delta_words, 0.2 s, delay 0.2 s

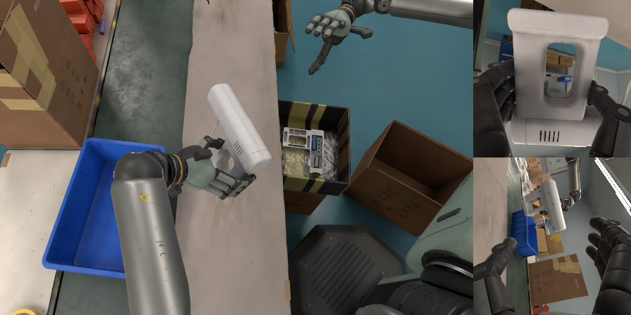R 207 634 590, -58 -6 -82, -9 -99 14, 100, tips 0 -59 145, 23 58 147, 0 58 147, -23 57 147. L -1 669 293, 71 61 34, -43 -1 90, 87, tips 0 54 145, 23 -51 147, 0 -51 147, -23 -51 147. Camera 1686, 1 91 42, 100 -1 0

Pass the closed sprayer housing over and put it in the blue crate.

R right 0 open 1t500500500i500500500m500500500r500500500 L left 54 down 1 near 20 tipnear 2 cw 5 tipleft 10 close 15t500471497i500517499m500517499r500517499
